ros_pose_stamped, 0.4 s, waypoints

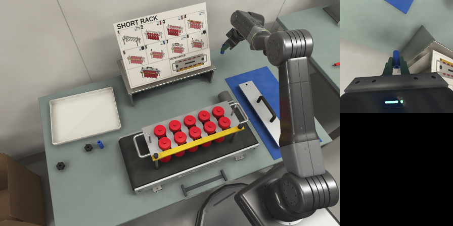R 777 -263 163, 38 15 -91, -37 93 0, 18. Base. Camera 130 457 1082, 43 -26 -87, -50 -86 1
pose: {position: {x: 0.7774, y: -0.2626, z: 0.1631}, orientation: {x: -0.187, y: 0.960, z: 0.039, w: 0.207}}
gripper: {position: 0.0178}
base: {forward: 0.0000, left: 0.0000, turn_left: 0.000}

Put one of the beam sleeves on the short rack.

pose: {position: {x: 0.6656, y: -0.2080, z: 0.2671}, orientation: {x: -0.187, y: 0.960, z: 0.040, w: 0.205}}
gripper: {position: 0.0002}
